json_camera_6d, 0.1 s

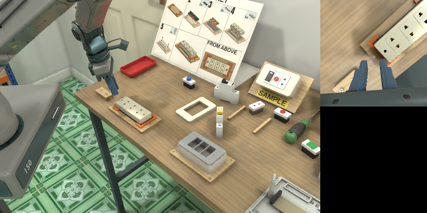R -151 -58 1030, 28 76 59, 8 59 -80, 20. Camera 636, -9 -79 -61
{"arm": {"position": [-0.151, -0.058, 1.030], "rotation": [0.958, -0.269, -0.103, 0.080, 0.592, -0.802], "gripper": 0.020}}

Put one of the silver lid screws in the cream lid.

{"arm": {"position": [-0.179, -0.069, 1.060], "rotation": [0.866, -0.415, 0.278, 0.472, 0.497, -0.729], "gripper": 0.020}}
